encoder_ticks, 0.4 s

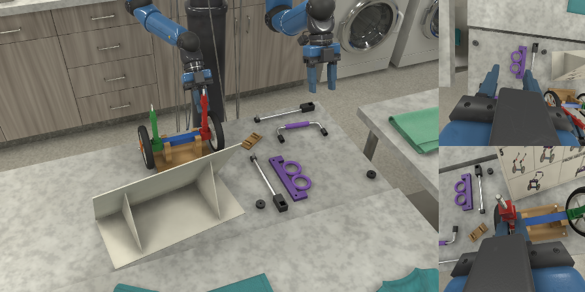R joints -32 -18 112 -18 -51 26, 435 -52 190, 69 16 -71, 22 -98 0, 15. L joints 9 12 115 0 -102 1, 558 290 340, 42 6 -91, 17 -99 1, 50. Torso joints 841. Base. Camera 1556 -111 1062, -73 7 -68, 10 100 0
1679,1838,3317,1849,1465,2339,15,2151,2190,3356,2054,884,2059,50,841,0,0,2048

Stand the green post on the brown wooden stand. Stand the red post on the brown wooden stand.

1675,1837,3305,1835,1476,2348,7,2150,2190,3356,2053,884,2059,50,841,0,0,2048
